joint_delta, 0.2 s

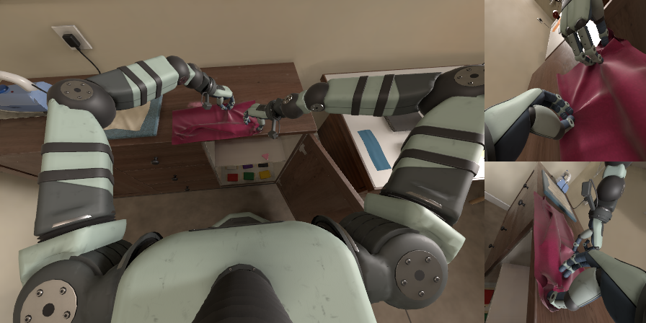R joints 113 42 52 113 20 7 -72, 506 -83 816, 10 11 -99, 64 76 15, 36, tips 13 13 104, 20 62 105, 5 61 105, -8 33 56. L joints 103 15 60 67 30 -25 -86, 605 16 811, 0 0 -100, -43 90 0, 0, tips 14 -37 100, 19 -51 103, 5 -49 102, -9 -34 53. Torso joints 617. Camera 115 -6 1327, 42 -4 -91, -9 -100 0

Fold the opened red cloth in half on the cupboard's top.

R495500498499498501497490t501510500i499496500m500496499r500501498 L500499500498500499500501t500503502i500501501m500501501r500500498
